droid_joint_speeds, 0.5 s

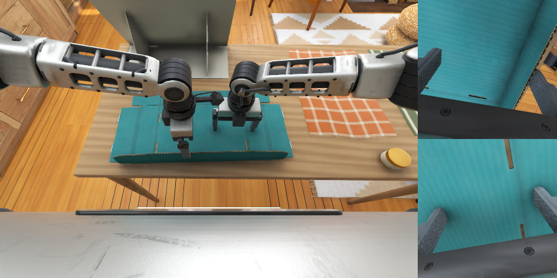R joints 69 26 -102 93 -111 71 -106, 403 -81 15, 0 0 -100, -1 -100 0, 110. L joints 76 27 -104 109 71 -76 -1, 346 63 66, -1 0 -100, -100 -5 1, 110. Torso joints 450. Base. Head 0 63. Camera 100 0 523, 46 0 -89, 0 -100 0

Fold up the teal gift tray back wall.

[0.00, 0.00, 0.00, 0.00, 0.00, 0.00, 0.00, 0.00, -0.05, -0.06, 0.02, -0.32, 0.04, 0.07, -0.25, 0.00, 0.000, 0.000, 0.000, 0.000, 0.00, 0.00]
